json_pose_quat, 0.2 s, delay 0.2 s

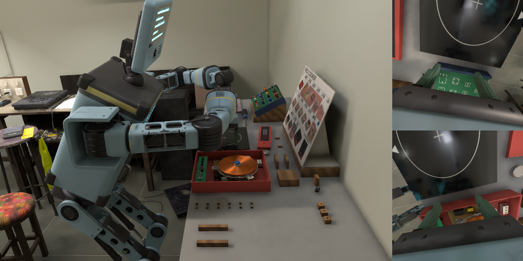R 450 101 77, 0 -1 -100, 100 0 0, 80. L 452 374 78, 0 0 -100, -100 0 0, 80. Base. Camera 482 -1143 673, -11 91 -39, 99 9 -7
{"right": {"position": [0.450, 0.101, 0.077], "rotation": [0.003, 0.708, 0.706, -0.002], "gripper": 0.080}, "left": {"position": [0.452, 0.374, 0.078], "rotation": [0.001, 0.707, -0.708, -0.001], "gripper": 0.080}, "base": [0.000, 0.000, 0.000]}

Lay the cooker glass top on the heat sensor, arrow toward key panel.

{"right": {"position": [0.445, 0.102, 0.056], "rotation": [0.002, 0.709, 0.705, -0.002]}, "left": {"position": [0.445, 0.369, 0.057]}}
